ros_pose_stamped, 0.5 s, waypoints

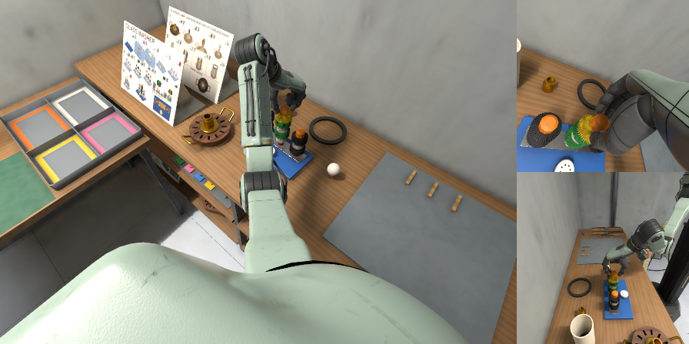R 625 416 214, 0 0 -100, 93 -38 0, 34, tips 18 29 148, 31 81 149, 8 82 149, -13 49 72. Base. Camera 83 49 767, 42 38 -82, 67 -74 0
pose: {position: {x: 0.6247, y: 0.4160, z: 0.2136}, orientation: {x: 0.831, y: 0.557, z: 0.000, w: 0.001}}
gripper: {position: 0.0338}
thumb: {thumb_x: 0.0184, thumb_y: 0.0287, thumb_z: 0.1482}
index: {index_x: 0.0306, index_y: 0.0813, index_z: 0.1492}
middle: {middle_x: 0.0082, middle_y: 0.0820, middle_z: 0.1491}
ring: {ring_x: -0.0133, ring_y: 0.0493, ring_z: 0.0715}
base: {forward: 0.0000, left: 0.0000, turn_left: 0.000}

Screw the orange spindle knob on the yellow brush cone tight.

pose: {position: {x: 0.6251, y: 0.4140, z: 0.2130}, orientation: {x: 0.527, y: 0.850, z: -0.002, w: 0.002}}
gripper: {position: 0.0353}
thumb: {thumb_x: 0.0186, thumb_y: 0.0281, thumb_z: 0.1482}
index: {index_x: 0.0306, index_y: 0.0835, index_z: 0.1502}
middle: {middle_x: 0.0082, middle_y: 0.0832, middle_z: 0.1501}
ring: {ring_x: -0.0132, ring_y: 0.0484, ring_z: 0.0792}
